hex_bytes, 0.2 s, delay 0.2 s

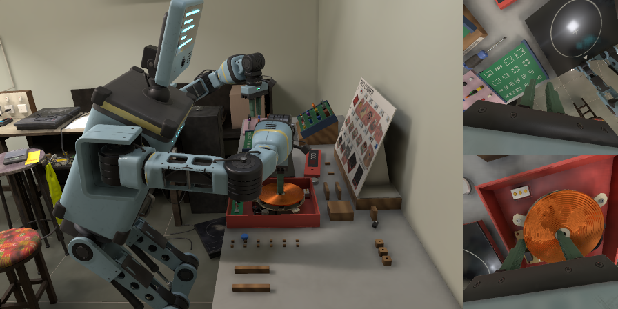R 118 608 1135, -2 100 -1, -8 -1 -100, 63. L 65 476 1530, 0 100 0, -76 0 -64, 21. Base. Camera 673, -3 39 92, 100 7 0

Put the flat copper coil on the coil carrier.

800800800800800800495800800800800800800CF9800800800
